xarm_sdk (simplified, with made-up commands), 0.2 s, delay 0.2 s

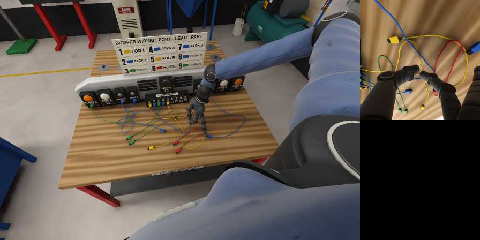R 626 -426 930, 11 21 -97, -99 0 -12, 58, tips 0 -12 176, 15 126 155, -15 10 178. Base. Head -30 53. Camera 120 -48 1752, 52 -30 -80, -51 -86 0
arm.set_servo_cartesian([625.7, -426.1, 929.8, -173.1, 11.7, -88.4])
arm.set_gripper_position(323)
arm.move_thumb(0.0, -12.3, 176.5)
arm.move_index(15.2, 126.4, 155.2)
arm.move_middle(-15.2, 9.9, 178.1)
base.move(0.0, 0.0, 0.0)
head.move(-30.5, 52.6)

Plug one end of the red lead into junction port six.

arm.set_servo_cartesian([592.8, -344.8, 920.3, -173.8, 12.8, -64.9])
arm.move_thumb(0.0, -12.8, 176.9)
arm.move_middle(-15.2, 9.7, 178.0)
